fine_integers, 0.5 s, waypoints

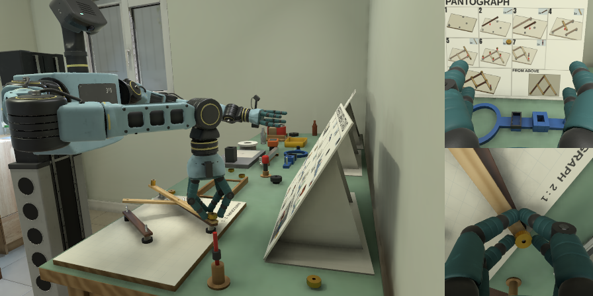R 507 -233 44, -1 0 -100, 92 40 0, 0, tips 18 -6 130, 19 7 132, -19 24 131, -19 -12 131. L 645 464 165, 98 -14 -12, -14 -99 0, 112, tips 19 66 131, 19 -66 131, -19 -66 131, -19 66 131. Base. Camera 700 -894 326, -22 95 -20, 98 21 -5
50738,-23266,4404,-17176,-26222,4,0,1850,-593,13036,1857,654,13228,-1857,2400,13113,-1857,-1234,13133,64491,46390,16506,22810,-1584,20171,11170,1857,6610,13104,1857,-6612,13102,-1857,-6611,13103,-1857,6614,13101,0,0,0

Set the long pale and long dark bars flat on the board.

50746,-23371,3893,-17400,-26126,86,4,1851,681,12272,1857,-1968,11582,-1857,-215,12101,-1857,1245,11810,64571,46356,16479,22831,-1567,20128,11170,1857,6611,13104,1857,-6611,13102,-1857,-6610,13103,-1857,6615,13100,-1,-4,-2
